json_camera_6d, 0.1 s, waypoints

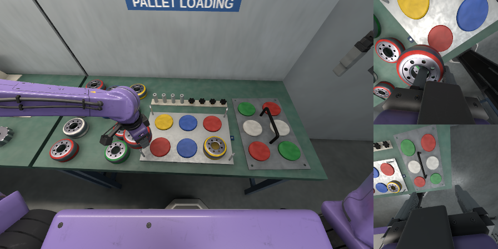R 490 -156 414, 0 54 84, 100 0 0, 94. L -170 59 548, -1 54 84, 64 65 -41, 39. Base. Head 0 57. Camera 647, 0 -54 -84
{"right": {"position": [0.490, -0.156, 0.414], "rotation": [0.001, -0.842, 0.540, 1.000, -0.001, -0.002], "gripper": 0.094}, "left": {"position": [-0.170, 0.059, 0.548], "rotation": [0.766, -0.535, 0.357, 0.643, 0.647, -0.410], "gripper": 0.039}, "base": [0.000, 0.000, 0.000], "head": [0.001, 0.999]}

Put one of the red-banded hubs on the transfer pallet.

{"right": {"position": [0.490, -0.156, 0.415], "rotation": [0.000, -0.841, 0.541, 1.000, 0.000, 0.000], "gripper": 0.094}, "left": {"position": [-0.110, 0.078, 0.596], "rotation": [0.766, -0.543, 0.343, 0.643, 0.644, -0.415], "gripper": 0.028}, "base": [0.000, 0.000, 0.000], "head": [0.003, 0.990]}
